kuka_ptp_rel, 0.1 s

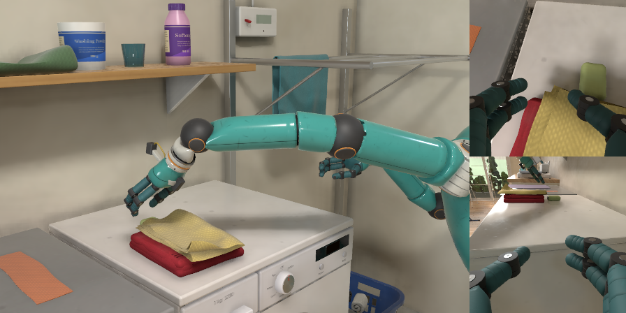R joints 64 15 -21 116 60 -60 68, 472 150 921, 20 96 -17, 98 -19 8, 39, tips 0 -28 145, 12 28 146, -12 28 147. L joints -29 121 24 35 -20 51 -135, 555 773 952, 65 16 -75, 14 -99 -8, 45, tips 0 32 146, 12 -31 147, -12 -31 147. Torso joints 333. Camera -362 1394 1317, 69 -69 -23, -71 -71 0

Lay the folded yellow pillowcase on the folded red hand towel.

R: GRIP(39.0)
L: PTP_REL {A1 0.35, A2 -0.03, A3 -0.10, A4 -0.16, A5 -0.24, A6 0.29, A7 0.06}
L: GRIP(45.1)
